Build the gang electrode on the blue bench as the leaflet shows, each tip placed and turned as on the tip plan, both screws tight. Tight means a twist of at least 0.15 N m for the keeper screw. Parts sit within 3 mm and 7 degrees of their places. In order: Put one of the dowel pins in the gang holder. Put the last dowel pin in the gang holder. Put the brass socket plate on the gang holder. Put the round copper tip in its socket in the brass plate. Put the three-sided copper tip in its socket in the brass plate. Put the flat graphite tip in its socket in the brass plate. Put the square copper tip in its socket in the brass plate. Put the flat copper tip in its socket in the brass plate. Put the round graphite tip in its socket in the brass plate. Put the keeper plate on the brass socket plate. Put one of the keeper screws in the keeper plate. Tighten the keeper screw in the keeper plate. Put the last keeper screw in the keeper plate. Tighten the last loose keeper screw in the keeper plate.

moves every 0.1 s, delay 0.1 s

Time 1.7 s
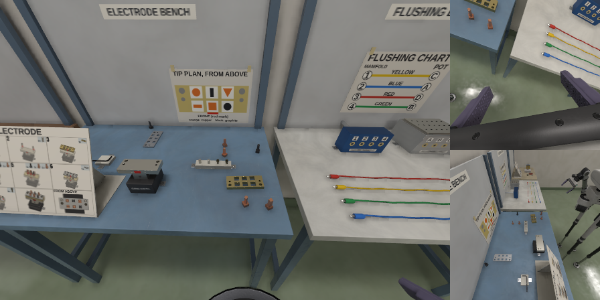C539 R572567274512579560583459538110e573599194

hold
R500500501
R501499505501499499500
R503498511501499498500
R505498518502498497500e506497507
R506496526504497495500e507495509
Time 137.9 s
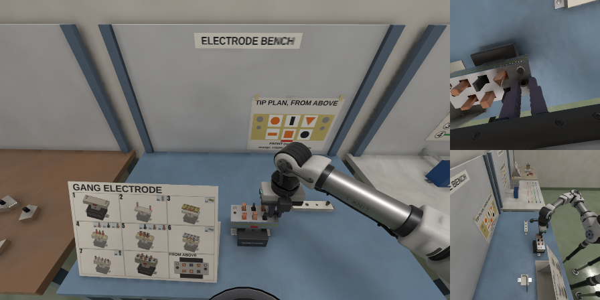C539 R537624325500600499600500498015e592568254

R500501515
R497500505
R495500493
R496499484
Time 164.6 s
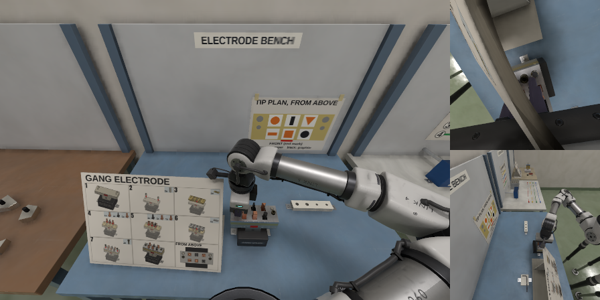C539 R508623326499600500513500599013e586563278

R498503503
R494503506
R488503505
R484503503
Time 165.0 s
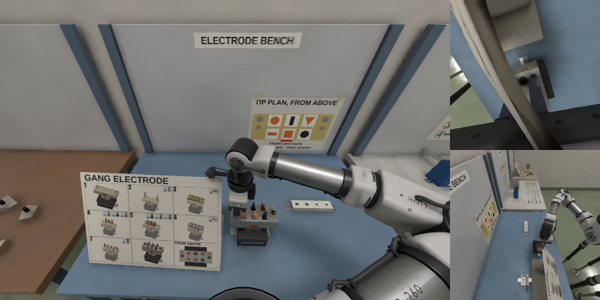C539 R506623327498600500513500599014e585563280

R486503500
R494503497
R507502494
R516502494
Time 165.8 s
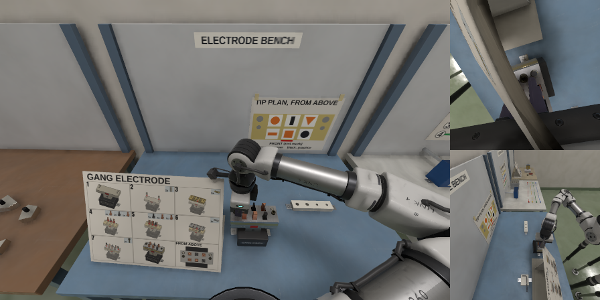C539 R509623326499600500513500599013e586563278

R485503505
R481503504
R487502500
R495502497
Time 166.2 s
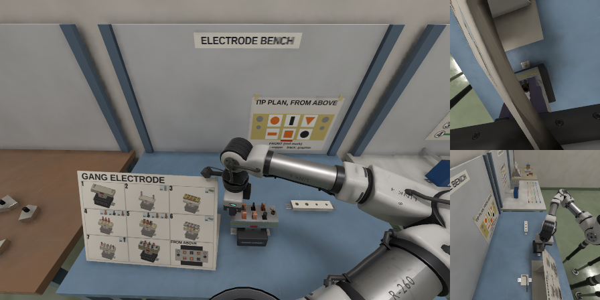C539 R503624327498600500513500599014e584563283

R507502494
R516503494
R519503496
R516503499
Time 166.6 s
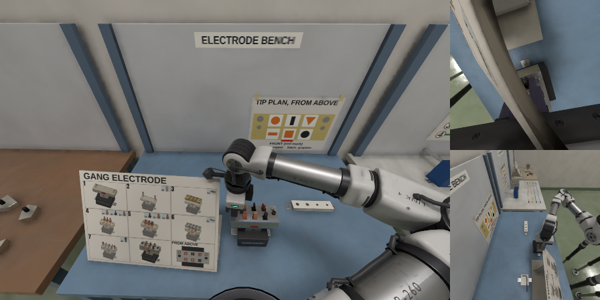C539 R506623326499600501513499599014e585563280

R505502503
R495502505499499498504
R492502503499493500500
R494502500500487502500
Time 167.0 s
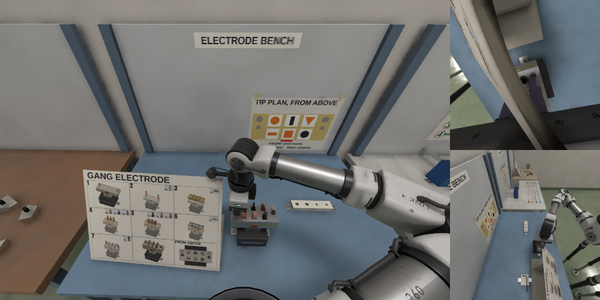C539 R506623327498600500509500600014e585564280

R497501499500484503500
R499501499500484503500
R500500500500484503500
R500500500499484503500
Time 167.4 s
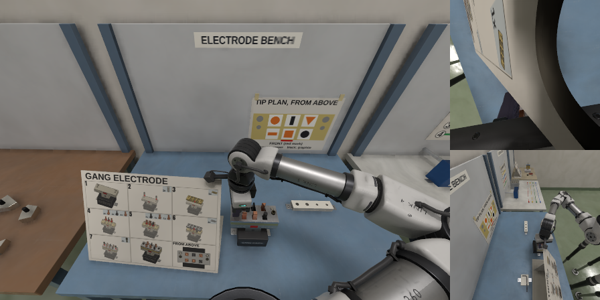C539 R506624326493600499489500599017e586567279

R500500500499484504500
R500500500499485504500
R500500500499491502500
hold
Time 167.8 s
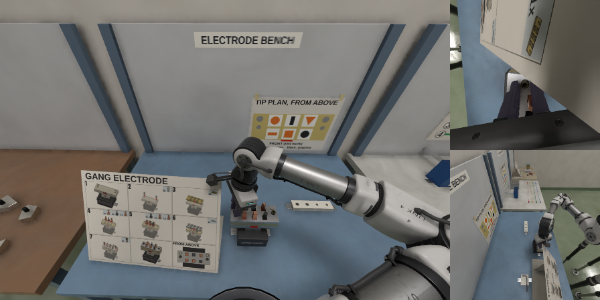C539 R506624326489599495467501594017e587572278

R500500500500499500500
R500500500500500500483
hold
R500500500500500500500
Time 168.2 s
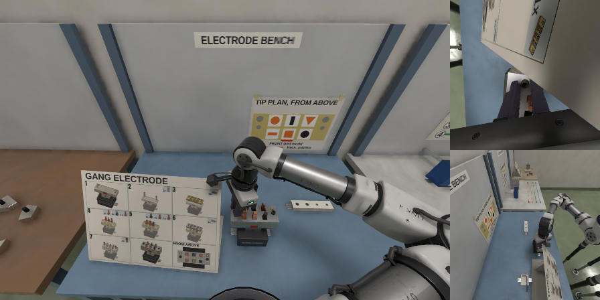C539 R506624326489599495466501594017e587572278

hold
hold
hold
R500500500500507500500
R500500500500515500500
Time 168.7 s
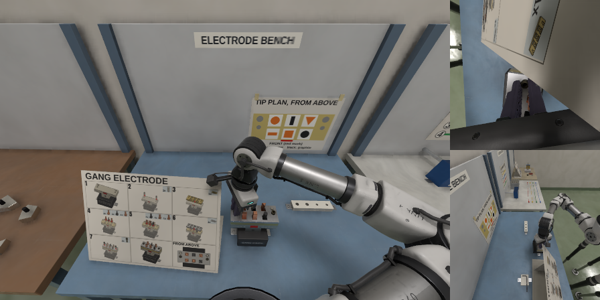C539 R506624326489599496470501595012e587572278

R500500500500519500500
R500500500500519500500
R500500500500518500500
R500500500500518500500
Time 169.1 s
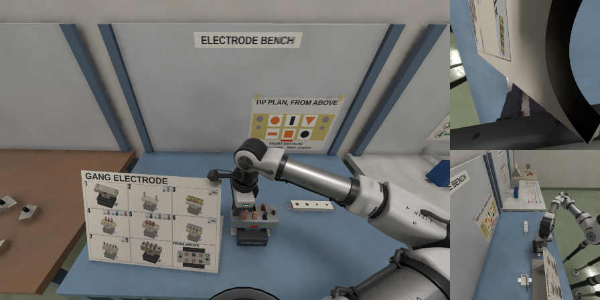C539 R506624326488599499497501600012e587569276

R500500500500518500500
R500500500500518500500
R500500500500518500500e501498497
R500500500500518500500
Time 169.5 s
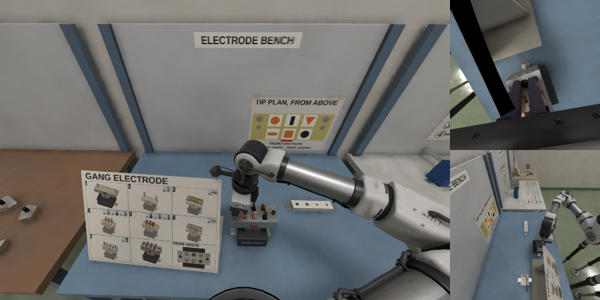C539 R506624326488599502520501598012e588568274

R500500500500518500500
R500500500500518500500
R500500500500518499500
R500500500500517499500
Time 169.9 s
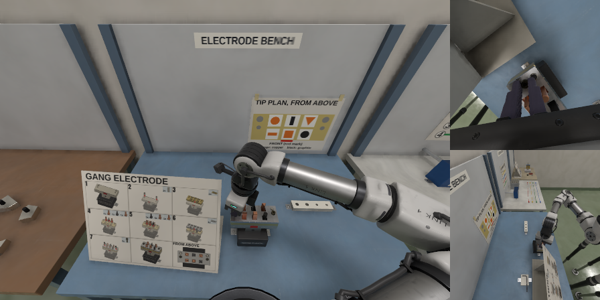C539 R506624326489599505545501589012e588566273

R500500500500511500500
hold
hold
R500500500500500500514
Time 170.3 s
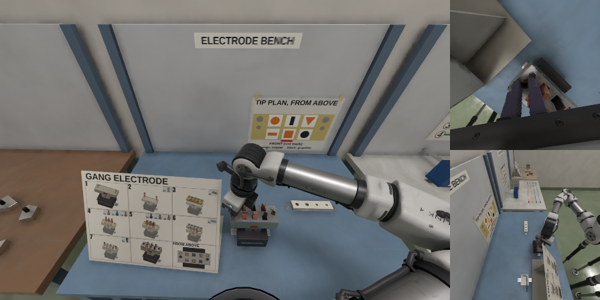C539 R506624326490599506557500582012e587564273

R500500500500500500505
hold
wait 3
R500500500500499500500
R500501500499493499500
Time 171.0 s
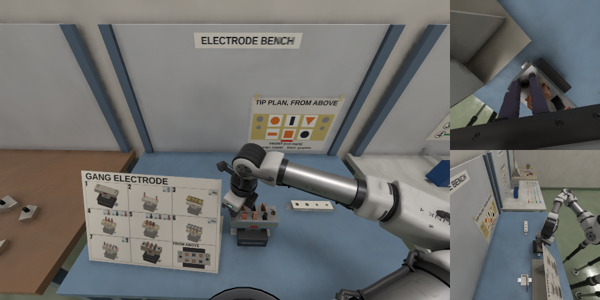C539 R506624326490599506557500582017e587564273

R500501500498487497500
R500501500498484496500
R500500500499484496500
R500500500499484496500
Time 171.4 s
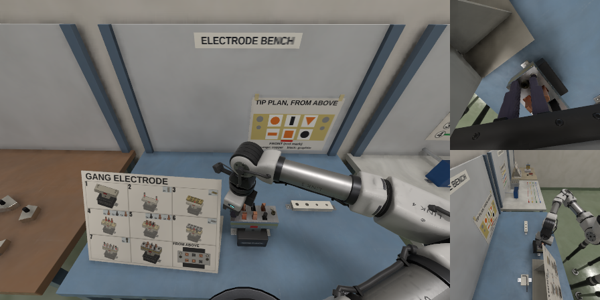C539 R506624326493600503543500590017e586564276

R500500500499484496500
R500500500499484496500
R500500501499486496497
R502500503499491498500
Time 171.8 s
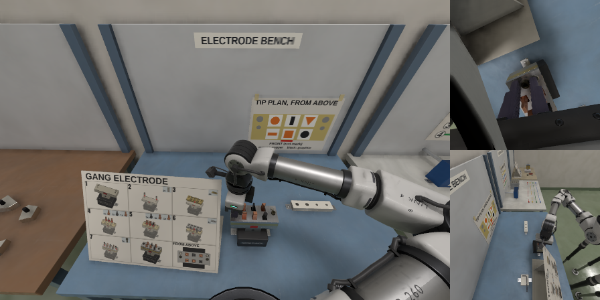C539 R506624326498600500521500598017e585563280

R503500504
R495500503
R487500503
R487500500
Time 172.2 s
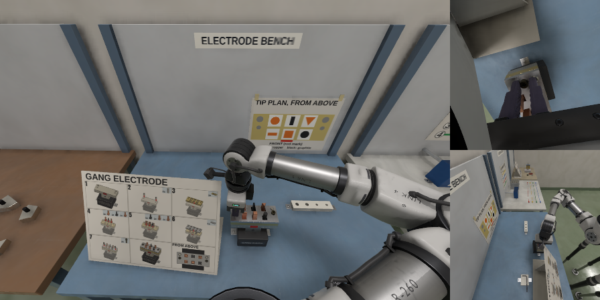C539 R506624327500600499513501599014e584563282

R494500497501500500500
R507500494
R516500494
R521500497
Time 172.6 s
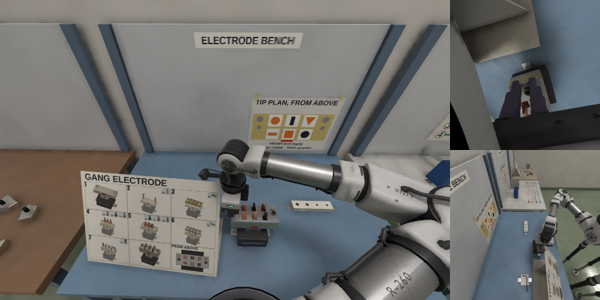C539 R503624326499600500512500599015e584563281

R523500498
R508500502
R493500506
R485500506
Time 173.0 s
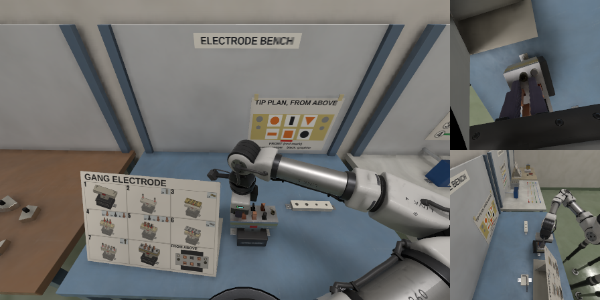C539 R508624326500600500512500599014e585563280

R479500504
R484500501
R494500497
R507500494
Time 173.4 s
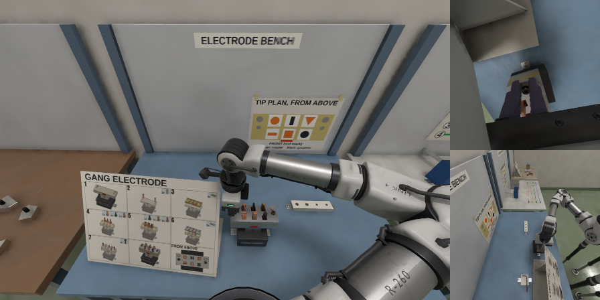C539 R503624326500600499512500599014e583562284

R516500495
R520500496
R522500498
R507500502
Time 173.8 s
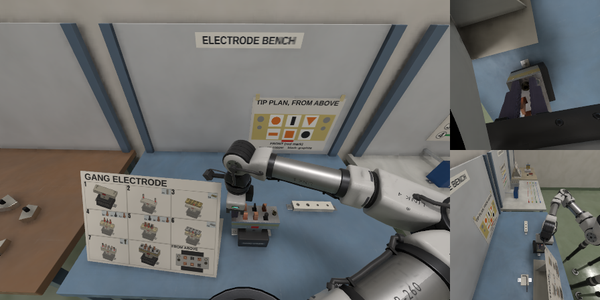C539 R507624326499600501512500599014e586563277

R495500505499499499503
R491500504500494501500
R491499500500488504500
R494499500500485504500
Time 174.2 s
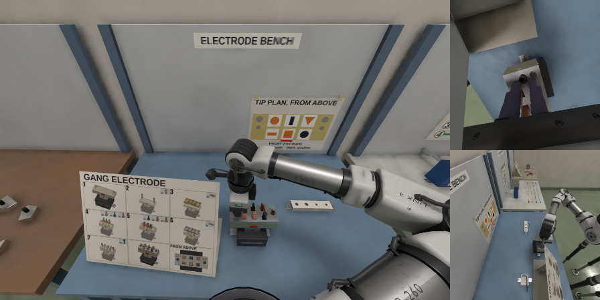C539 R507624326499600500506500600014e585564280

R498500500500484504500
R500500499500484505500
R500500499500484505500
R500500500499484504500
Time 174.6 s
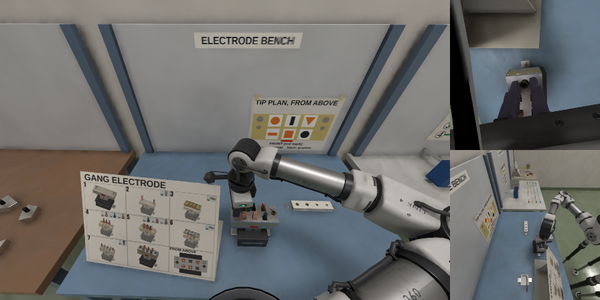C539 R506624326492600498483500599017e587569278

R500500500499485503500
R500500500499491502500
R500500500500497501500
hold
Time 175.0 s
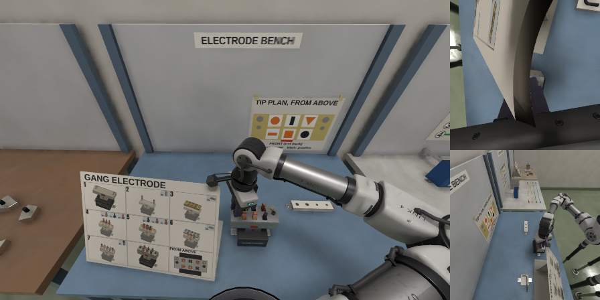C539 R506624326489599495467501594017e587572278

R500500500500500500483
hold
hold
hold
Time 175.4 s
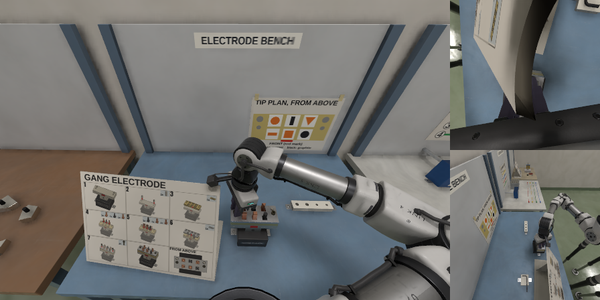C539 R506624326489599496466500594012e587572278

hold
hold
R500500500500507500500
R500500500500514500500
R500500500500517500500
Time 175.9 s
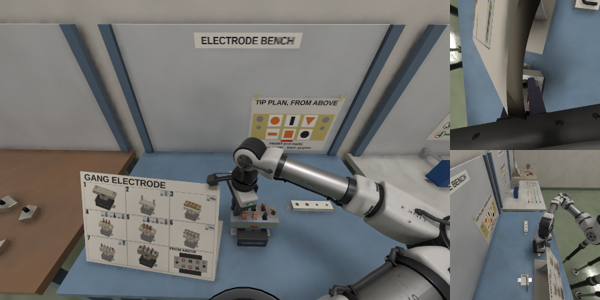C539 R506624326488599497475500597011e587571277

R500500500500518500500
R500500500500518500500
R500500500500518500500
R500500500500517500500
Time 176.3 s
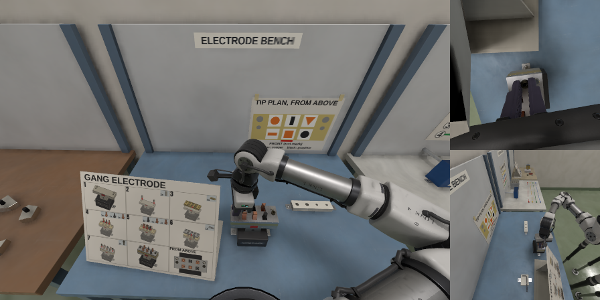C539 R506624326488599499497500600012e588570276

R500500500500516500500
R500500500500511500500
hold
hold
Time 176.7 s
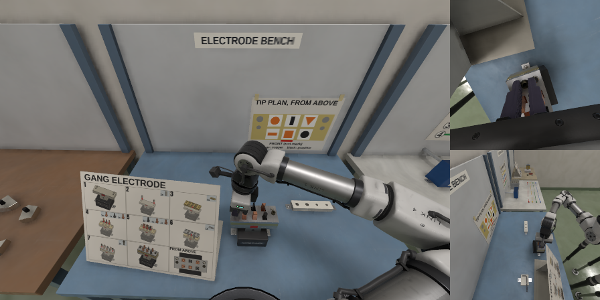C539 R506624326488599502516500599012e588567274

R500500500500506500500
R500500500500512500500e500500499
R501500500500515500500
R501500500500515500500
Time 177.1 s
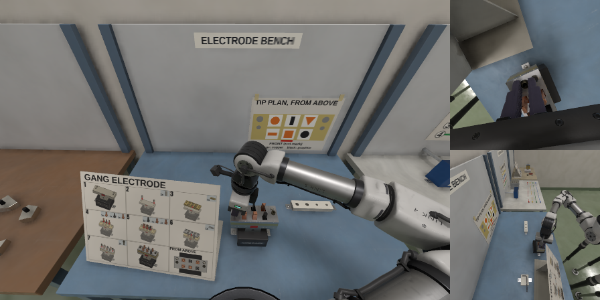C539 R506624326488599503529500596011e588567274

R500500500500515500500
R500500500500514500500
R500500500500514500500
R500500500500514500500
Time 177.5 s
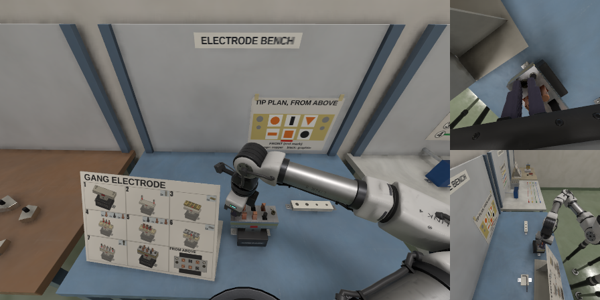C539 R506624326489599506549500587011e588565273

R500500500500509500500
hold
R500500500500499500500
hold
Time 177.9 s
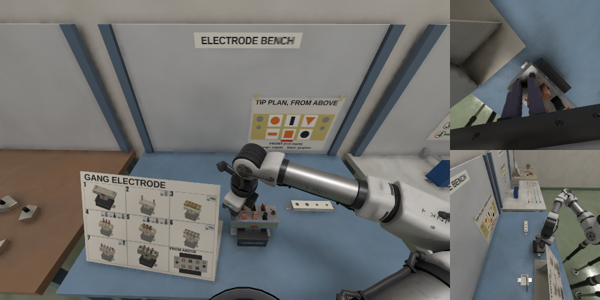C539 R506624326490599507555500583010e587564272

hold
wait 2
R500500500500504500500
R500500500500509500500
R500500500500512500500
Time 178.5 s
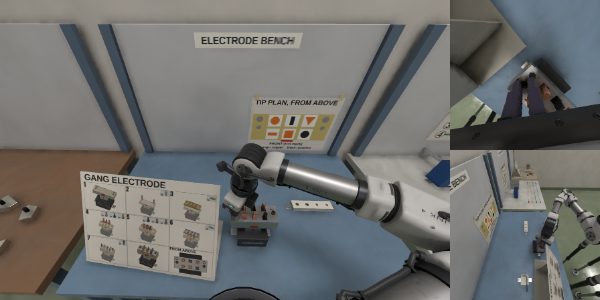C539 R506624326490599507558500582010e587563272

R500500500500512500500
R500500500500508500500
hold
hold
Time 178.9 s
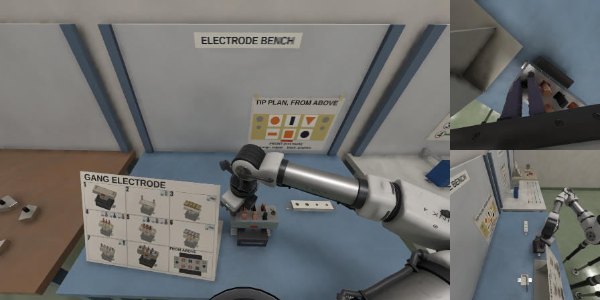C539 R506624326491599508567500574011e587562272

R500500500500501500515
R500500500500501500506
hold
hold
hold
